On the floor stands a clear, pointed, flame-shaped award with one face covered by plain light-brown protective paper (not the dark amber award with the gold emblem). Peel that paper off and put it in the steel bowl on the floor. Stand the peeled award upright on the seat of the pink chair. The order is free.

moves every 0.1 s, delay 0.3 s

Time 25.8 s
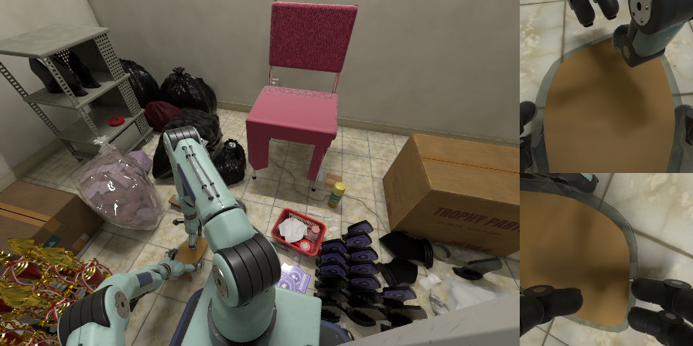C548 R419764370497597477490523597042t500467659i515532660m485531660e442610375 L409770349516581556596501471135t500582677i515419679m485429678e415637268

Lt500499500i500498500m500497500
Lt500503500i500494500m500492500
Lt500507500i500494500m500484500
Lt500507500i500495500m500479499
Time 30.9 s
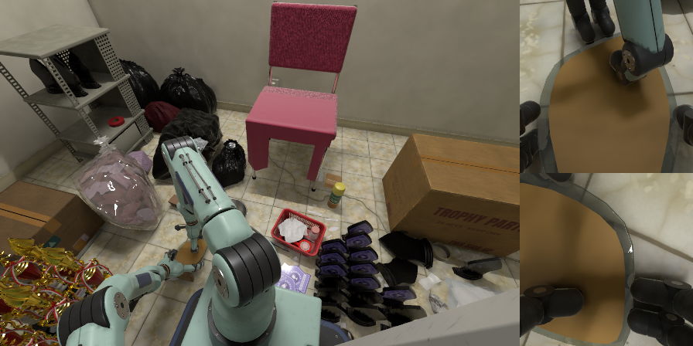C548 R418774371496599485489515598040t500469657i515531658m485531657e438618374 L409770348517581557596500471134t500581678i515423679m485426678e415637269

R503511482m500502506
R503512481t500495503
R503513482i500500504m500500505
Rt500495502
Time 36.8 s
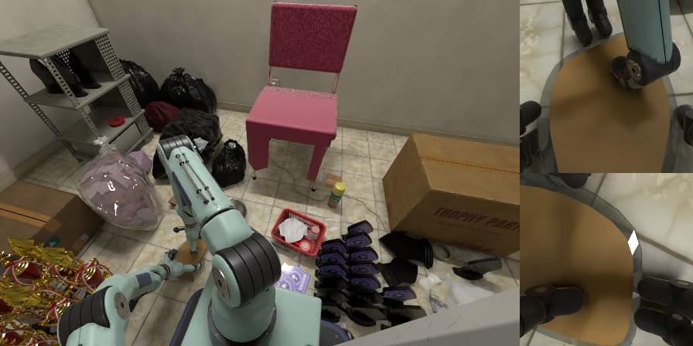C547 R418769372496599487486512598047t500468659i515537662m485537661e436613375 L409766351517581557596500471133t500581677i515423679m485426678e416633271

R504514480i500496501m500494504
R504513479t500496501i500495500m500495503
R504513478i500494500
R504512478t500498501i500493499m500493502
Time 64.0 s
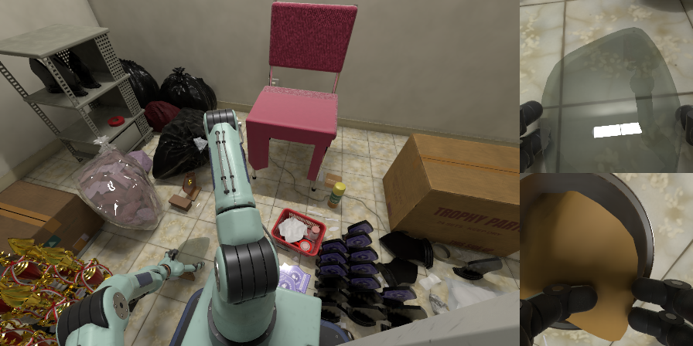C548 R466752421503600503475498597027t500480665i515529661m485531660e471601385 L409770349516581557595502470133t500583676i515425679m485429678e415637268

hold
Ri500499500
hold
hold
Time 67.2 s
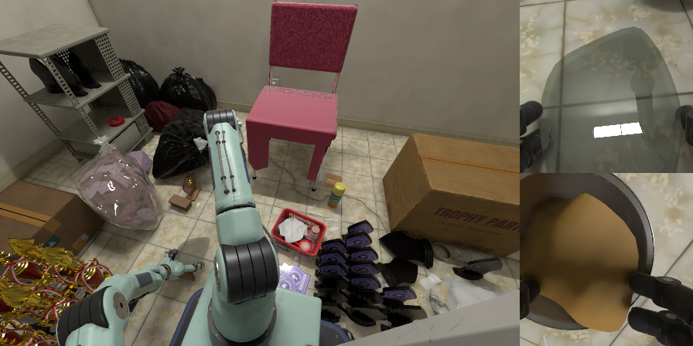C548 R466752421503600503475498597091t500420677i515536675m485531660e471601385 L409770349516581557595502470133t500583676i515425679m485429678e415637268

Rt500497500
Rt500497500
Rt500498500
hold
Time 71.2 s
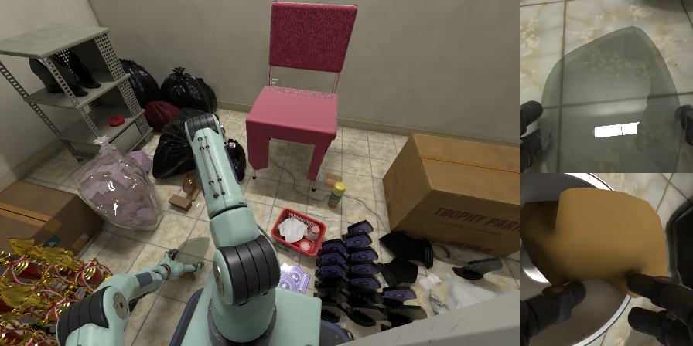C548 R465754419500589546491454588040t500468676i515529673m485531660e458604382 L409770349516581557595502470132t500582676i515425679m485430678e415637268

R503491496
R503486497498498500500
R502480497495496499500
R500474498493494499500
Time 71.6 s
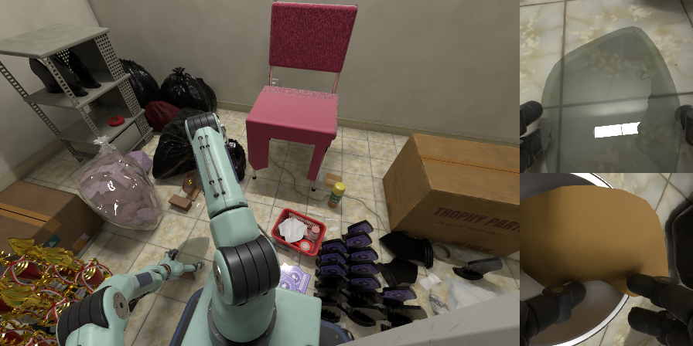C548 R466752418500589546491454588040t500468676i515529673m485531660e458601382 L409770349516581557595502470132t500582676i515425679m485430678e415637268

R497471499491493499500
R497471500490493498500
R495474501490493498500
R496480501492494499500
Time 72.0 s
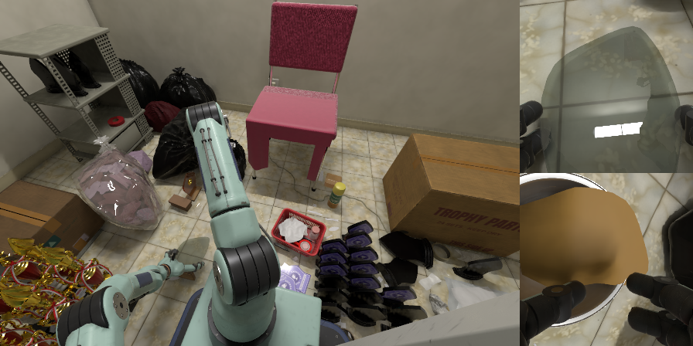C548 R466742416497593538484462591040t500468676i515529673m485531660e463589380 L409770349516581557595502470132t500582676i515425679m485430678e415637268

R498487501494496499500
R498494500
hold
hold
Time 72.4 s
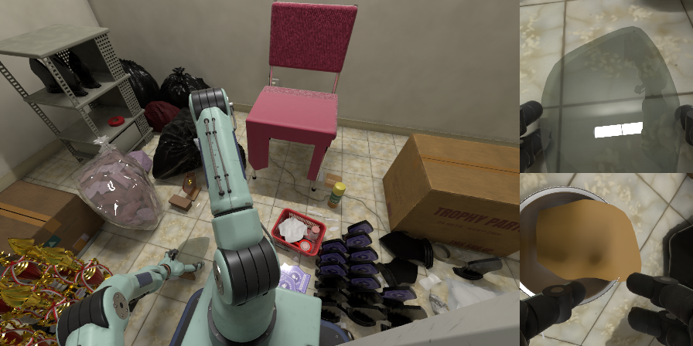C548 R465733417497596527475473593040t500468676i515529673m485531660e468580377 L409770349516581557595502470132t500582676i515425679m485430678e415637268

hold
R499503500499501500500
R498507501497503500500
R496512502495506500500
R495516503493508499500
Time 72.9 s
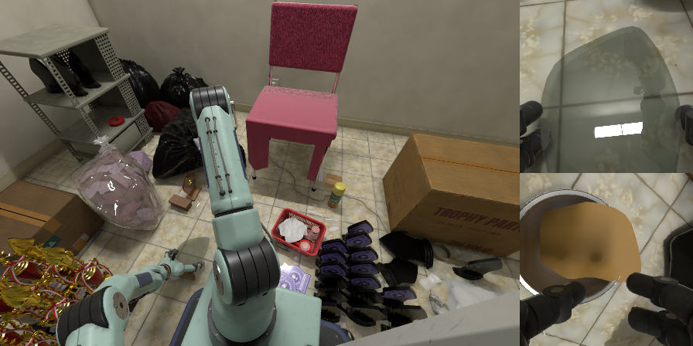C548 R464733416497597525476475594040t500468676i515529673m485531660e468580377 L409770349516581557595502470132t500582676i515425679m485430678e415637268

R493521503491511499500
R491524503490513499500
R491526503490513499500
R492526502490512499500
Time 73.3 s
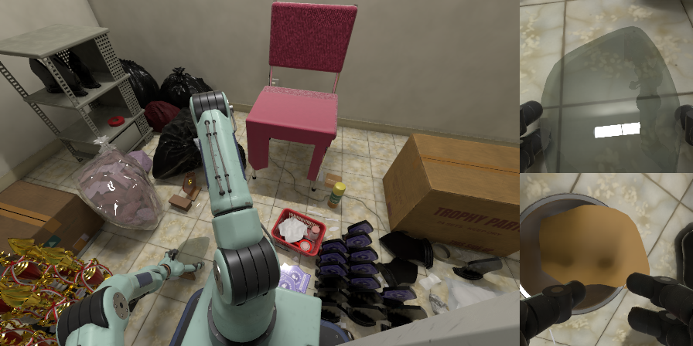C548 R463740417500599517486484598040t500468676i515529673m485531660e466586379 L409770349516581557595502470132t500582676i515425679m485430678e415637268

R494525500491511500500
R496523497493509500500
R499521494496506500500
R501520491497503500500
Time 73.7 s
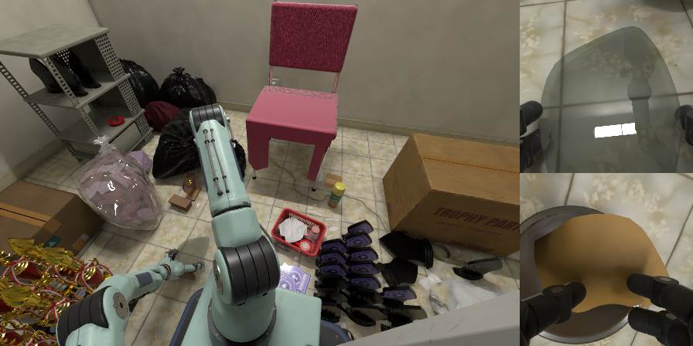C548 R459750417503600502504498600040t500468676i515529673m485531660e463598383 L409770349516581557595502470132t500582676i515425679m485430678e415637268

R503520490
R504519489t500501501
R504518488
R504518487
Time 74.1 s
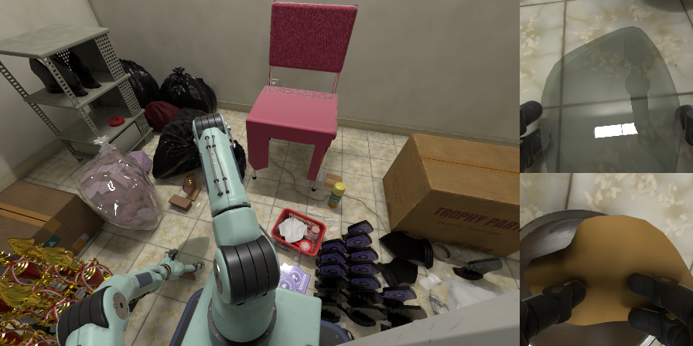C548 R459758414503600497510503599040t500468676i515529673m485531660e463606384 L409770349516581557595502470132t500582676i515425679m485430678e415637268

R504516489t500499500
R503513491
R502508494t500497499
R501506496t500494500i500499499
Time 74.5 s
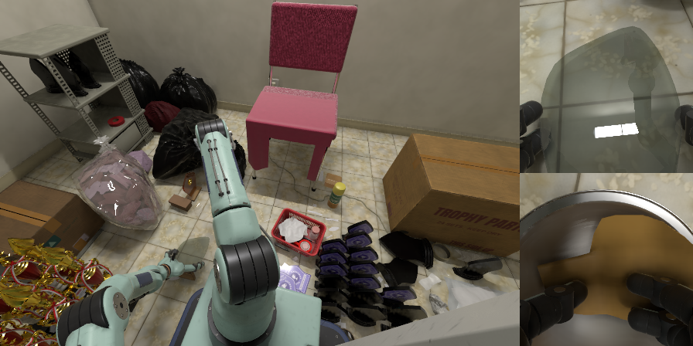C548 R461766409503600497509503600038t500470677i515529674m485531660e463611385 L409770349516581557595502470132t500582676i515425679m485430678e415637268

R500502498t500492501i500498499
R500497499t500489502
R499490499t500488503m500502501
R498482500t500488503
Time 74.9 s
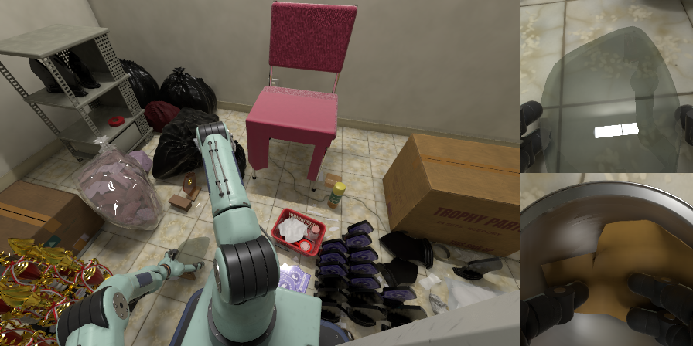C548 R461767408503600497510502600037t500470675i515530674m485530659e463612386 L409770349516581557595502470132t500582676i515425679m485430678e415637268

R497473502
R496465502t500511498
R493459503t500519496
R492456504t500511498
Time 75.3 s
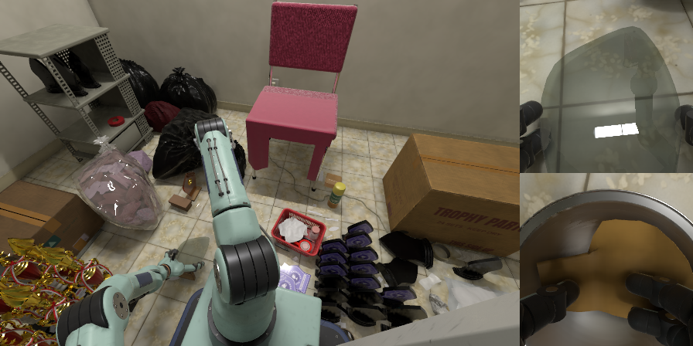C548 R461759410503600497508503600049t500458678i515528673m485531660e463605387 L409769351515581557596502471132t500582676i515425679m485430678e416636270

R492460504t500501500
R494466504t500495501
R495476502t500496501
R497484501
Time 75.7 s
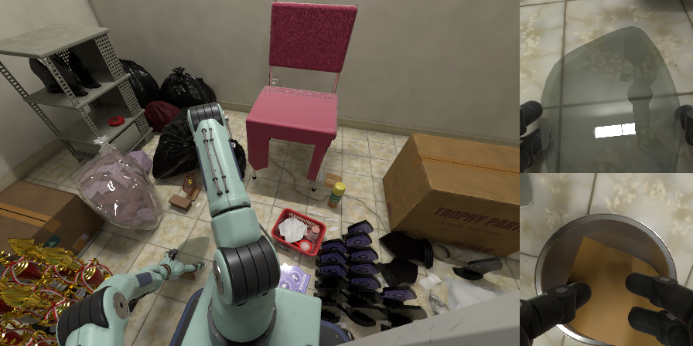C548 R458741409503600497509502600036t500471676i515528673m485532660e462590380 L409770349516581557595502470132t500582676i515425679m485430678e415637268

R498493500
hold
hold
hold
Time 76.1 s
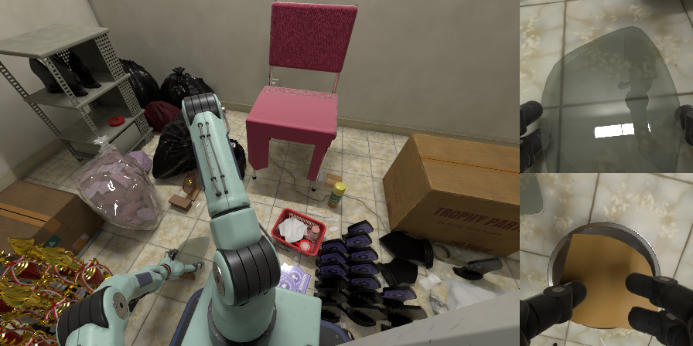C548 R456734412503600497508503600039t500468677i515528673m485532660e461583380 L409769351515581557596502471132t500582676i515425679m485430678e416636270

hold
R501501502502500500500t500487496i500516501m500511512
R503502504504500499500t500483500i500519505m500511516
R505503506506500499500t500482501i500521505m500511513
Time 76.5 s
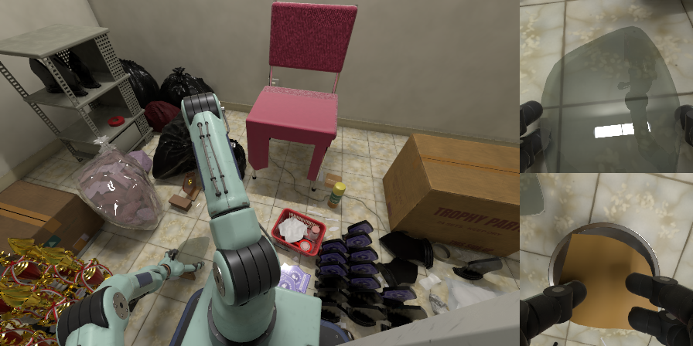C548 R456734412503600497508503600039t500468677i515528673m485532660e461583380 L409769351515581557596502471132t500582677i515425679m485430678e416636270

R507505508509500499500t500485502i500515503m500513507
R509506511512500499500t500487500i500512500m500514503
R510508511514499499500t500488500i500512500m500515502
R510509511515499498500t500489500i500512500m500514501
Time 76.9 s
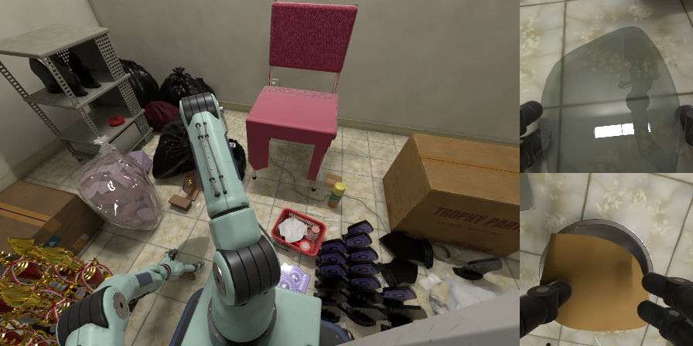C548 R459737413504600507509492599080t500447677i515551678m485549677e460585377 L409770349516581557595502470132t500582677i515425679m485430678e415637268

R509511510515500498500t500489500i500512500m500512500
R507513508515500499500t500489500i500512500m500512500 Lt500466504i500525503
R505515506514499499500t500487500i500512500m500512500
R503518504515499498500t500489500i500512500m500512500
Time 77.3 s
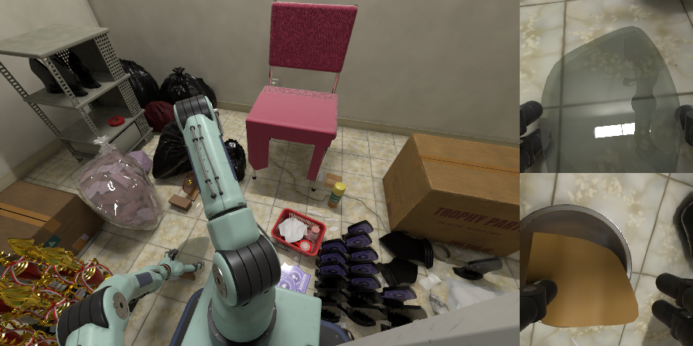C548 R462739420506597525507474596106t500435677i515564678m485564678e455587378 L409769351515581557596502471132t500582677i515425679m485430678e416636270

R501520502515500498500t500489500i500511500m500511500e470533495
R501519502513500499500i500511500m500511500e472533494
R501518502511499499500t500491501i500511500m500511500e481531497
R501518502508500499500t500492501i500508500m500508500e488528499
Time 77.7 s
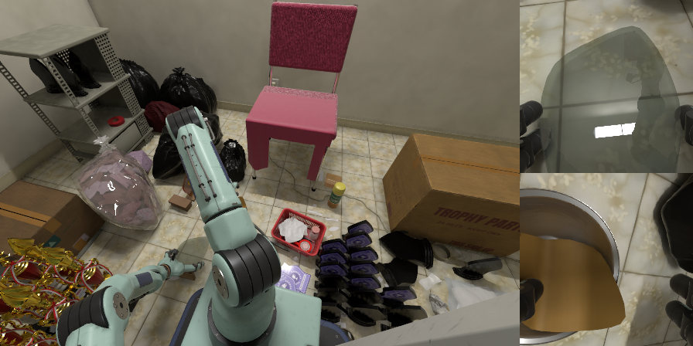C548 R464747420507589544507455589136t500420677i515579678m485578678e446598375 L409770349516581557595502470132t500582677i515425679m485430678e415637268

R500517503505500499500t500494500e491524499
R500516503t500496499
R500514503501500500500
R500513502t500498499
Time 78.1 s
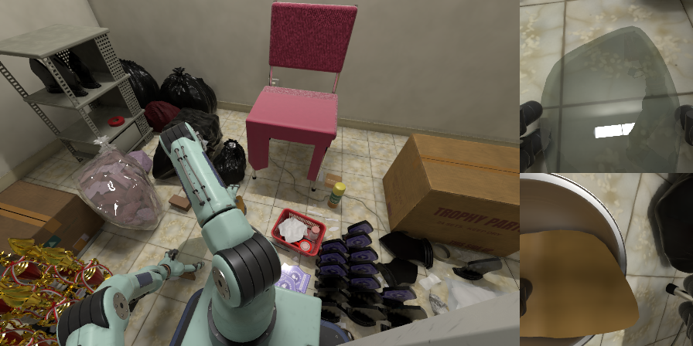C548 R464755422508583554506445583152t500409677i515590678m485590678e440610375 L409770349516581557595502470132t500582677i515425679m485430678e415637268

R501515501t500497499
R502515500t500494498
R502514500t500491497
R502513499t500489496
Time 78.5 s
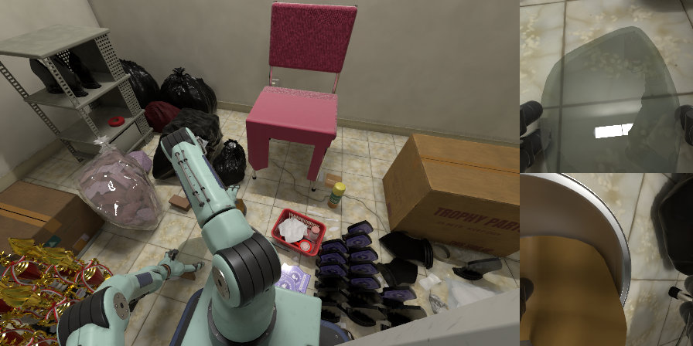C548 R464757423508584553506446584152t500414679i515590678m485590678e440613376 L409770349516581557595502470132t500582677i515425679m485430678e415638268

Rt500487495
R502512497t500485494
Rt500483493
Rt500482492
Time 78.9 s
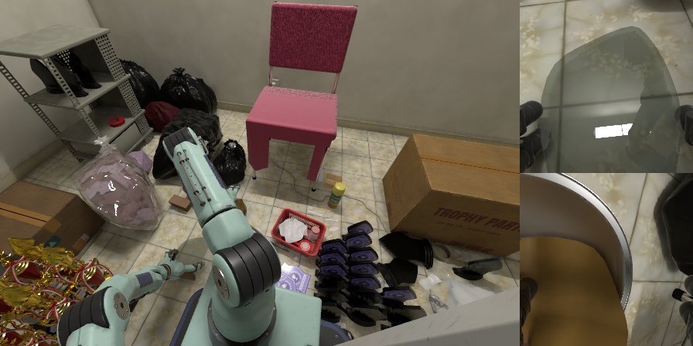C547 R464754426508585552506448585151t500416680i515590678m485590678e442609378 L409767351516581557596502471132t500582677i515425679m485430678e416634271

Rt500481491
Rt500480490
Rt500480489
R502511494t500479489
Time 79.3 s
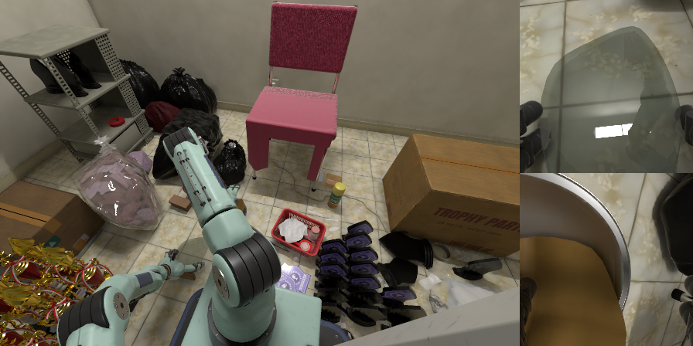C547 R464754427508585552506447585152t500415680i515590678m485590678e442609378 L409767351516581557596502471132t500582677i515425679m485430678e416634271

R502509494t500479489
R502505494t500478489
R502501494t500479489
R500494496
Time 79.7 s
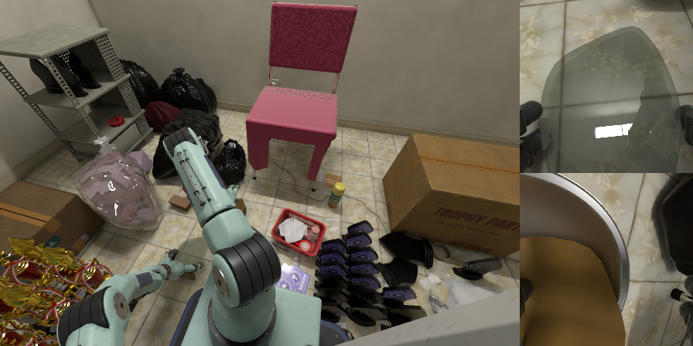C548 R464758425508585553507447584152t500411677i515590678m485590678e441613376 L409770349516581557595502470132t500582677i515425679m485430678e415637269

R500485499t500495497
R500475500501500500500t500508505
R500470501498500500500t500515509
R500466500497500500500t500515508
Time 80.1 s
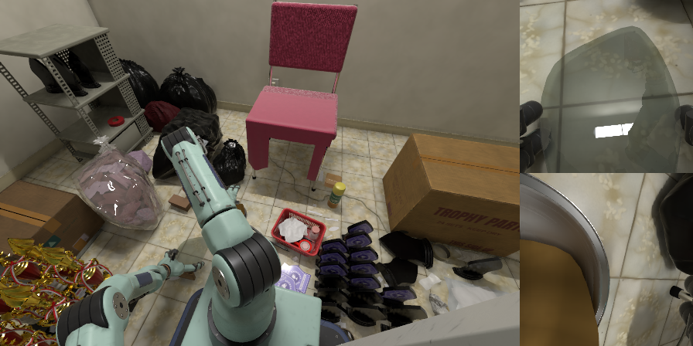C548 R464752425508584554505445584152t500391667i515590678m485590678e441609377 L409769351515581557596502471132t500582677i515425679m485430678e416636270

R500462500496500500500
R500460501495500500500t500504502
R500459501494500501500
R500463500494500501500
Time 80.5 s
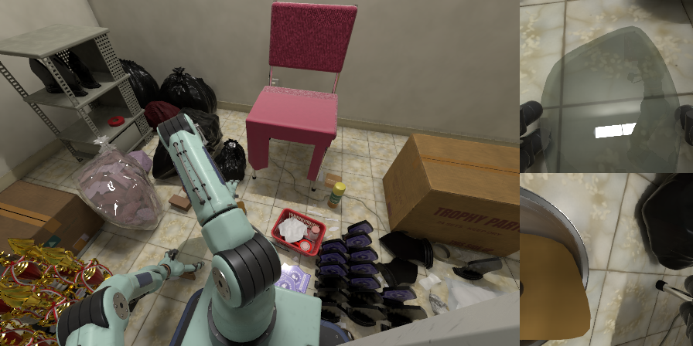C548 R464739423508586550506449586152t500407676i515590678m485590678e443595373 L409770349516581557596502470132t500582677i515425679m485430678e415637268

R500468501495501500500
R500477501
R500484500498500500500
R500491500
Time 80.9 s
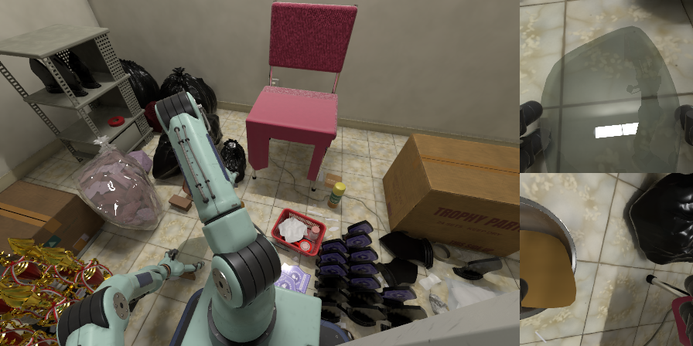C548 R464724423507589544507455589152t500407676i515590678m485590678e449578369 L409770349516581557596502470132t500582677i515425679m485430678e415637268

hold
hold
hold
hold
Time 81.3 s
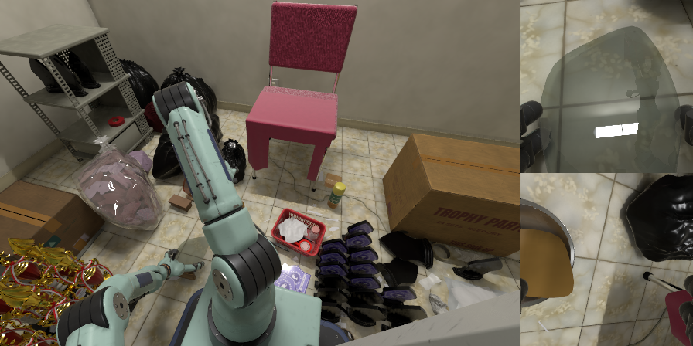C548 R464720423507590543507457590152t500407676i515590678m485590678e451573367 L409770349516581557596502471132t500582677i515425679m485430678e415637268

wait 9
R499497497497501503500t500503500i500498500m500498500 L501501498
R497492494495502506500t500506500i500495500m500495500 L501497498e505496503
R496486490492503509500t500509500i500492500m500492500 L501488498
R493483487490503512500t500510500i500490500m500490500 L500479499
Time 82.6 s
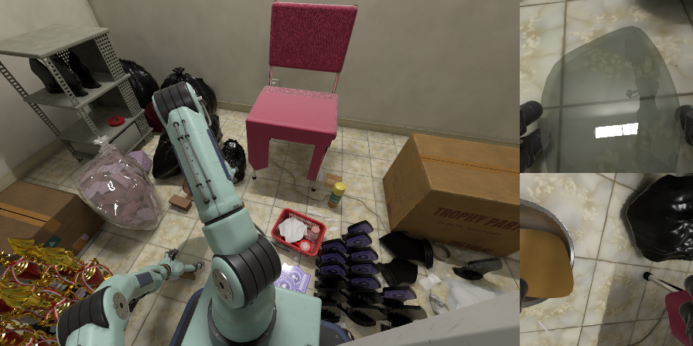C548 R464720422506591542508458590152t500408677i515590678m485590678e453573367 L409770349516581557596502471132t500582677i515425679m485429678e415637268

R494483488489503512500t500510500i500490500m500490500 L499474501500500499500
R494485489490503511500t500509500i500490500m500490500 L499474501502500499500
R495487490491502510500t500507499i500490499m500490499 L499475501503500499500
R495487490492502510500t500506499i500490499m500490499 L499475502504500498500
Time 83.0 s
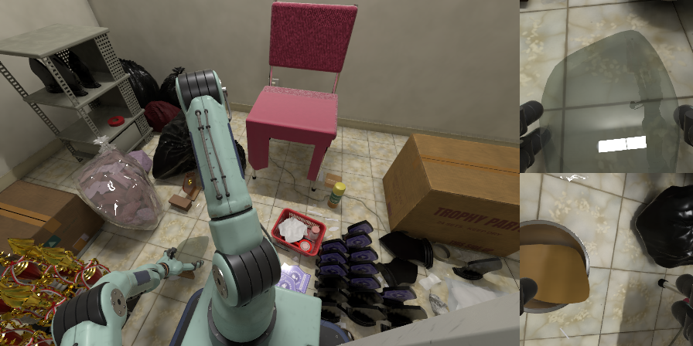C548 R462714417494595530517471594135t500420677i515578679m485578679e471564368 L409764348517581557596500471131t500581677i515425679m485429678e415630269

R496488491492502509500t500506500i500490500m500490500 L499475503506500498500
R495488491492502509500t500507500i500490500m500490500 L498474503508499498500
R495488491492503510500t500508500i500489500m500489500 L498474503509499497500
R495487490492503511500t500508500i500488500m500489500 L499471505511500497500
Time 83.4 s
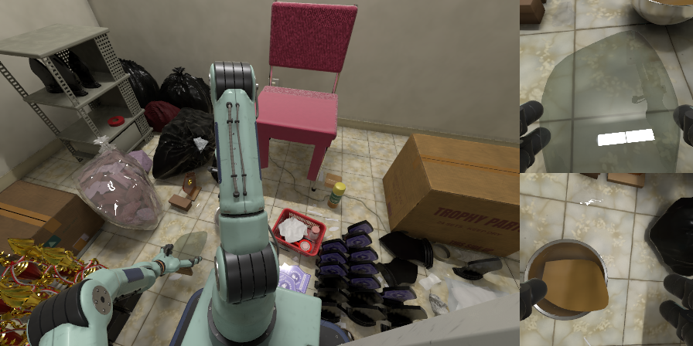C548 R459709412482597518524486596112t500430676i515564678m485564678e488560368 L408752350518576563596501471131t500581677i515425679m485429678e411622267

R495486489491503511500t500508500i500488500m500489500e534500497 L498470505513500497500
R494485488490503512500t500508500i500488500m500488500e531501496 L497466506515500496500
R492483486489503514500t500509500i500495500m500495500 L496461507517499495500
R492482485488504515500t500509500i500495500m500495500 L497458508519499495500
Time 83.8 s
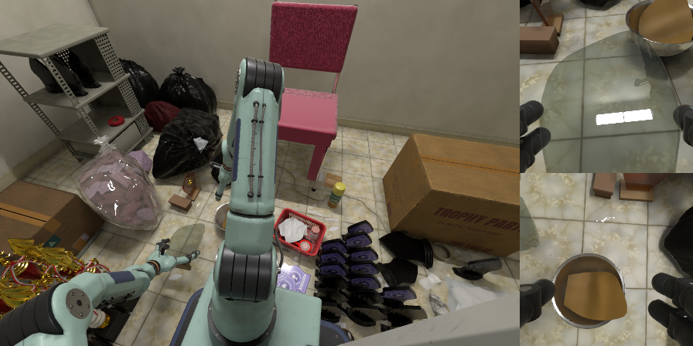C548 R457704408470595510529499596092t500438676i515552678m485553678e502560367 L408741352520566573596502472131t500581677i515425679m485429678e406616263

R492482484487504515500t500509500i500497500m500497500 L497457508519499495500
R492482484487504515500t500505500 L497458508519499495500
R492482484487504515500t500505500m500498500 L497457509520499495500
R492482485487504516500t500501500 L497462508518500495500
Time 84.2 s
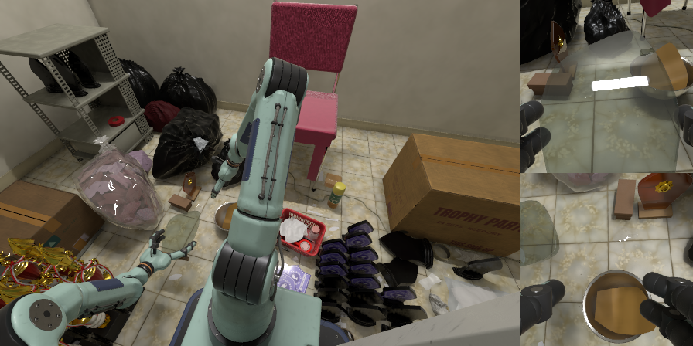C548 R452694403451587495531523592072t500450676i515545678m485545678e515559368 L407720357522541589597502475131t500581677i515426679m485429678e399612259

R492483484487504516500t500505500i500495500m500495500 L497467507516500495500
R492483484488504515500t500502500i500499500m500499500 L498475505512500496500
R492483484488504515500t500503500i500498500m500498500 L499483503508500498500e497505498
R492483484487504515500t500501500i500502500m500502500 L499490502505500499500
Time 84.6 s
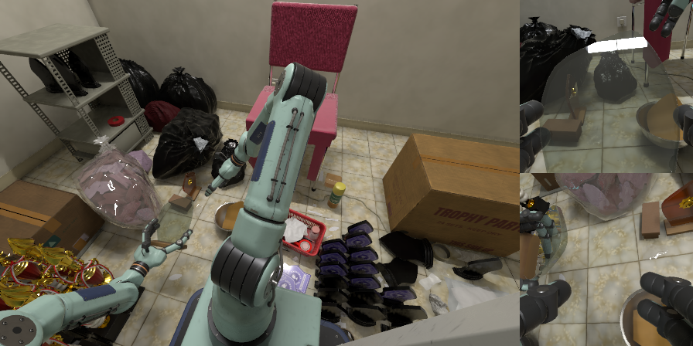C548 R449687398435575485530543585068t500453676i515543678m485543678e525562367 L406706360522519595597502477131t500581677i515426679m485429678e393614253

R492483484487504515500
R492483483488504515500
R492484483488503515500e514514503
R493486486489503513500e507511504
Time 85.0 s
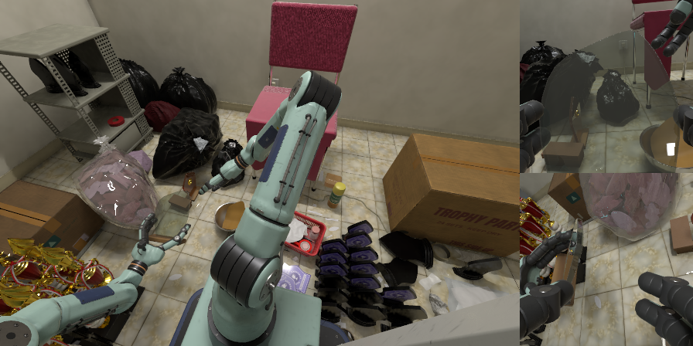C548 R445680389421557479525562574065t500455676i515543678m485543678e532568364 L405702360524511597597502476131t500581677i515426679m485429678e391616251

R494489490492502510500e503508504
R497494494495501506500e502506502
R498497497
hold
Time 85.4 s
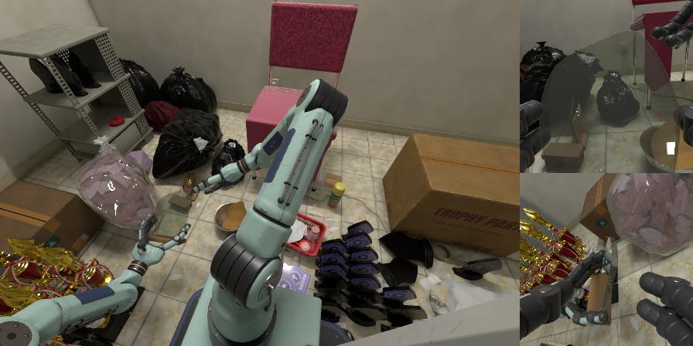C548 R442674383411537476515576563066t500455676i515543678m485543678e536572364 L405703360524511597597502476131t500581677i515426679m485429678e391617251

Lt500468503i500525503m500527501
hold
R499501500t500502500i500498500m500497500
R495504499t500505500i500495500m500495500
R490508497m500495500
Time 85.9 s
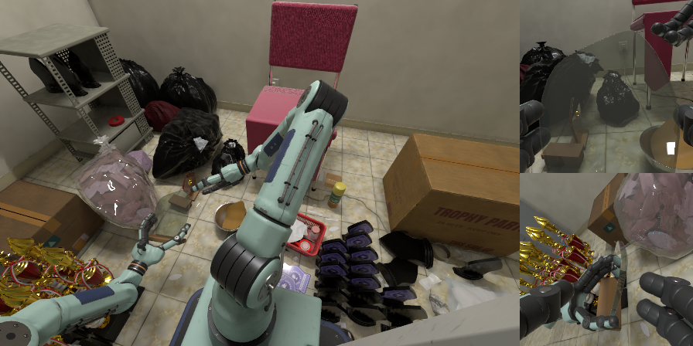C548 R441672384410536474513577562066t500455676i515543678m485543678e537571368 L406701361523511597597502477131t500581677i515426679m485429678e392615252

R482513495500501499500t500505500i500495500m500495500
R476518494t500501500i500499500m500499500
R471522493500500498500t500508499i500494499m500494499
R469522493t500502500i500498500m500498500
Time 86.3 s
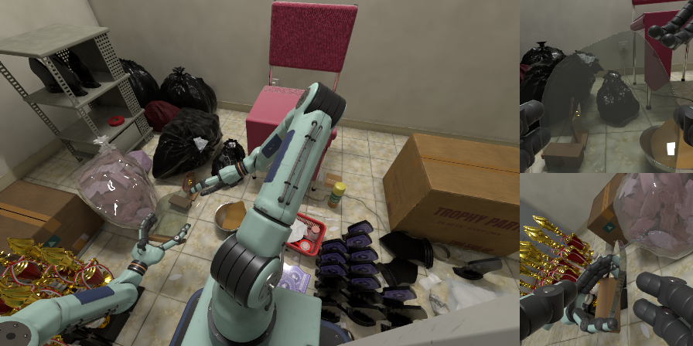C548 R437675383410536474514577562056t500460677i515539678m485539678e536574370 L406701361523511597597502477131t500581677i515426679m485429678e392615252

R469519492t500505499i500496499m500496499
R474516493501500499500t500499500i500500501m500501500
R480511494
R485506496t500498501
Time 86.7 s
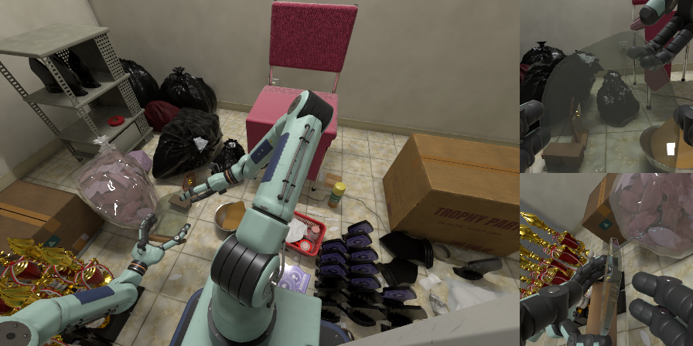C548 R423685380411537474515577562048t500465676i515535678m485535678e531584377 L406701361523511597597502477131t500581677i515426679m485429678e392615252

R490503497
R494502498
Ri500500499
hold
